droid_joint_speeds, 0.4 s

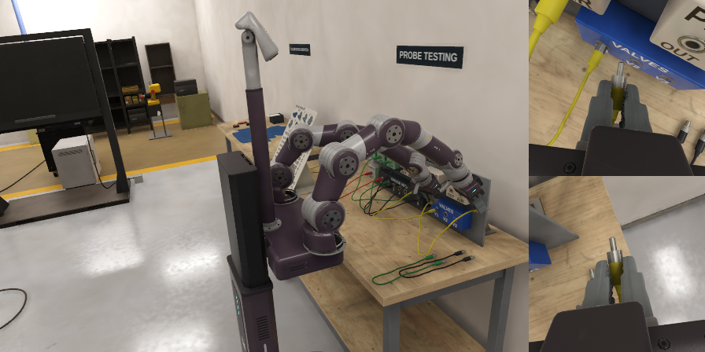R joints -1 21 34 72 -18 22 27, 626 -204 230, 53 -10 -84, -19 -98 0, 13. L joints -23 34 43 49 -39 35 70, 631 30 165, 52 17 -84, 30 -95 0, 13. Torso joints 741. Base. Camera -357 -1145 867, 24 90 -35, 95 -29 -10

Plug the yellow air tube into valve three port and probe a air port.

[-0.04, 0.06, -0.39, -0.22, 0.53, 0.49, -0.75, 1.00, 0.15, -0.35, -0.32, 0.29, 0.59, 0.05, -1.10, 1.00, 0.000, 0.000, 0.000, 0.000]
